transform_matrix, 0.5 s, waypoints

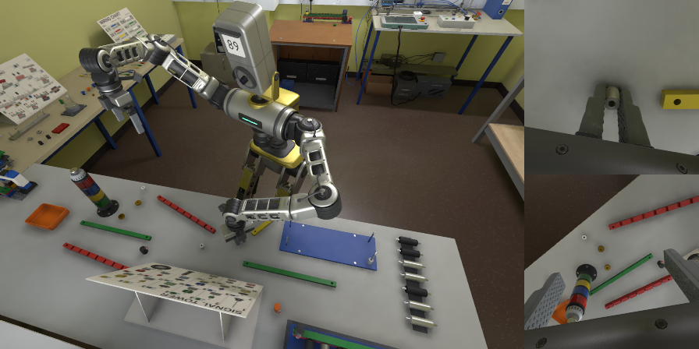R 442 -246 1184, 0 0 -100, 0 100 0, 110. L 420 176 798, 0 0 -100, -90 43 0, 15. Base. Camera 698 536 1665, -51 -43 -74, -61 79 -4
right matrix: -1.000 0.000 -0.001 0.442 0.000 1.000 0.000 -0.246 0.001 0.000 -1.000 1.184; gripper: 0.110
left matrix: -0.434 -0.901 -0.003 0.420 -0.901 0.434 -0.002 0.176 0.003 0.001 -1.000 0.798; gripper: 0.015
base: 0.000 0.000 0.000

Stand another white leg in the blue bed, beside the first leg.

left matrix: -0.434 -0.901 -0.001 0.384 -0.901 0.434 -0.003 0.225 0.003 -0.001 -1.000 0.871; gripper: 0.000
